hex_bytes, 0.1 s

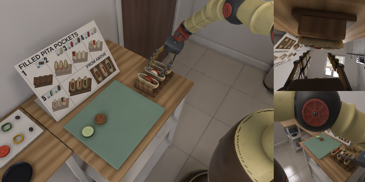R 102 733 754, -60 29 -75, 80 17 -57, 66. Camera 1635, 0 78 63, 100 0 0

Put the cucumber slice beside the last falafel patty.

7BF7F27E17F2850809802
